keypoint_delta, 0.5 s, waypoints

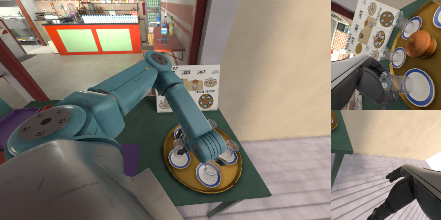R 424 462 -103, 0 100 0, 79 0 62, 96, tips 15 -12 123, 21 106 124, 4 106 125. L 61 461 286, -37 93 7, -11 3 -99, 42, tips 15 -15 124, 21 -73 125, 4 -72 126. Base. Head 52 42. Camera 572, 0 67 74, 100 0 0

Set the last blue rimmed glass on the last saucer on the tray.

R500500500500501500500501500 L509513491501499513498501485t501490499i500506499m500504499 B500500500
